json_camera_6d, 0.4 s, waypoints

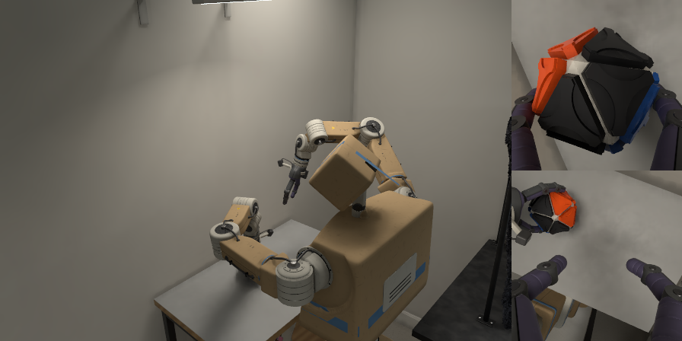R 133 109 1655, -25 90 36, 43 -23 87, 66, tips 0 -41 146, 0 41 146. L -8 348 1640, 5 72 70, 45 61 -65, 115, tips 0 65 148, 0 -67 148. Base. Camera 1020, -5 -92 -38
{"right": {"position": [0.133, 0.109, 1.655], "rotation": [-0.868, -0.374, 0.327, 0.429, -0.234, 0.872], "gripper": 0.066, "thumb": [0.000, -0.041, 0.146], "index": [0.000, 0.041, 0.146]}, "left": {"position": [-0.008, 0.348, 1.640], "rotation": [0.892, -0.344, 0.294, 0.450, 0.608, -0.654], "gripper": 0.115, "thumb": [0.000, 0.065, 0.148], "index": [0.000, -0.067, 0.148]}, "base": [0.000, 0.000, 0.000]}

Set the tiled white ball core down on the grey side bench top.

{"right": {"position": [0.133, 0.109, 1.655], "rotation": [-0.868, -0.374, 0.327, 0.429, -0.235, 0.872], "gripper": 0.066, "thumb": [0.000, -0.042, 0.146], "index": [0.000, 0.042, 0.147]}, "left": {"position": [-0.009, 0.352, 1.640], "rotation": [0.895, -0.327, 0.303, 0.445, 0.607, -0.659], "gripper": 0.100, "thumb": [0.000, 0.032, 0.151], "index": [0.000, -0.025, 0.151]}, "base": [0.000, 0.000, 0.000]}
